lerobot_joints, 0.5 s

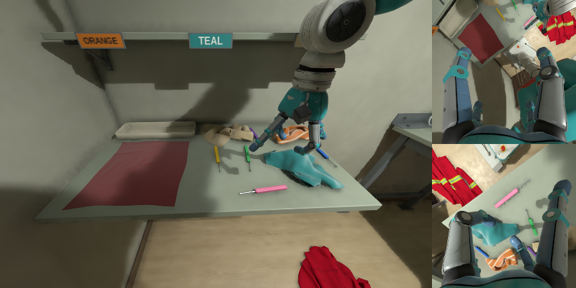R joints 98 56 -116 114 93 -52 67, 401 -228 925, 0 0 -100, 100 8 0, 35, tips 0 -25 111, 92 0 112, 0 23 111, -92 0 112. L joints 124 29 -67 59 -62 115 -24, 418 33 1359, 0 0 -100, 0 -100 0, 126, tips 0 73 123, 73 0 123, 0 -73 123, -73 0 123. Torso joints 506. Base. Head -10 35. Camera 163 -15 1117, 81 -14 -57, -17 -98 0
{"right_j1.pos": 98.1, "right_j2.pos": 55.6, "right_j3.pos": -116.2, "right_j4.pos": 113.8, "right_j5.pos": 92.6, "right_j6.pos": -51.6, "right_j7.pos": 67.1, "right_grip.pos": 28, "right_thumb_x.pos": 0.0, "right_thumb_y.pos": -25.3, "right_thumb_z.pos": 111.4, "right_index_x.pos": 92.2, "right_index_y.pos": 0.0, "right_index_z.pos": 112.0, "right_middle_x.pos": 0.0, "right_middle_y.pos": 23.4, "right_middle_z.pos": 110.5, "right_ring_x.pos": -92.2, "right_ring_y.pos": 0.0, "right_ring_z.pos": 112.0, "left_j1.pos": 124.4, "left_j2.pos": 29.3, "left_j3.pos": -67.2, "left_j4.pos": 59.2, "left_j5.pos": -61.9, "left_j6.pos": 115.1, "left_j7.pos": -23.8, "left_grip.pos": 100, "left_thumb_x.pos": 0.0, "left_thumb_y.pos": 72.7, "left_thumb_z.pos": 123.1, "left_index_x.pos": 72.8, "left_index_y.pos": 0.0, "left_index_z.pos": 123.1, "left_middle_x.pos": 0.0, "left_middle_y.pos": -72.8, "left_middle_z.pos": 123.1, "left_ring_x.pos": -72.8, "left_ring_y.pos": 0.0, "left_ring_z.pos": 123.1, "t1.pos": 505.9, "forward.pos": 0.0, "left.pos": 0.0, "turn_left.pos": 0.0, "pan.pos": -10.0, "tilt.pos": 35.0}

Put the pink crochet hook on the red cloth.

{"right_j1.pos": 89.1, "right_j2.pos": 46.1, "right_j3.pos": -119.5, "right_j4.pos": 107.3, "right_j5.pos": 82.3, "right_j6.pos": -44.8, "right_j7.pos": 80.6, "right_grip.pos": 18, "right_thumb_x.pos": 0.0, "right_thumb_y.pos": -18.2, "right_thumb_z.pos": 108.7, "right_index_x.pos": 95.0, "right_index_y.pos": 0.0, "right_index_z.pos": 109.4, "right_middle_x.pos": 0.0, "right_middle_y.pos": 11.8, "right_middle_z.pos": 106.6, "right_ring_x.pos": -95.9, "right_ring_y.pos": 0.0, "right_ring_z.pos": 109.3, "left_j1.pos": 124.6, "left_j2.pos": 29.1, "left_j3.pos": -67.1, "left_j4.pos": 58.6, "left_j5.pos": -61.9, "left_j6.pos": 115.3, "left_j7.pos": -24.0, "left_grip.pos": 100, "left_thumb_x.pos": 0.0, "left_thumb_y.pos": 72.7, "left_thumb_z.pos": 123.1, "left_index_x.pos": 72.8, "left_index_y.pos": 0.0, "left_index_z.pos": 123.1, "left_middle_x.pos": 0.0, "left_middle_y.pos": -72.8, "left_middle_z.pos": 123.1, "left_ring_x.pos": -72.8, "left_ring_y.pos": 0.0, "left_ring_z.pos": 123.1, "t1.pos": 503.8, "forward.pos": 0.0, "left.pos": 0.0, "turn_left.pos": 0.0, "pan.pos": -10.0, "tilt.pos": 34.9}
